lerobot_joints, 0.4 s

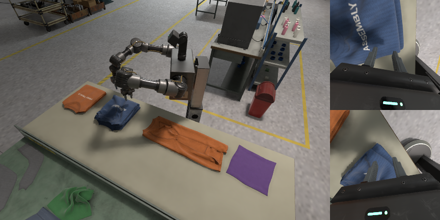R joints 102 0 -115 64 -72 22 26, 614 -66 979, 0 0 -100, -78 -63 0, 42. L joints 109 13 -115 108 -61 7 -46, 493 84 977, 6 -7 -100, -77 -63 0, 42. Torso joints 760. Base. Camera 132 1216 2016, 2 -70 -72, -100 -5 2
{"right_j1.pos": 102.3, "right_j2.pos": -0.1, "right_j3.pos": -114.9, "right_j4.pos": 64.1, "right_j5.pos": -72.3, "right_j6.pos": 21.7, "right_j7.pos": 26.0, "right_grip.pos": 38, "left_j1.pos": 108.6, "left_j2.pos": 12.8, "left_j3.pos": -115.2, "left_j4.pos": 108.2, "left_j5.pos": -60.9, "left_j6.pos": 7.1, "left_j7.pos": -46.3, "left_grip.pos": 38, "t1.pos": 760.0, "forward.pos": 0.0, "left.pos": 0.0, "turn_left.pos": 0.0}

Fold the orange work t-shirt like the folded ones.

{"right_j1.pos": 102.3, "right_j2.pos": -0.2, "right_j3.pos": -114.9, "right_j4.pos": 64.0, "right_j5.pos": -72.4, "right_j6.pos": 21.7, "right_j7.pos": 26.1, "right_grip.pos": 38, "left_j1.pos": 108.7, "left_j2.pos": 13.1, "left_j3.pos": -115.2, "left_j4.pos": 108.6, "left_j5.pos": -60.9, "left_j6.pos": 7.0, "left_j7.pos": -46.2, "left_grip.pos": 38, "t1.pos": 760.0, "forward.pos": 1.9, "left.pos": 0.1, "turn_left.pos": 8.0}
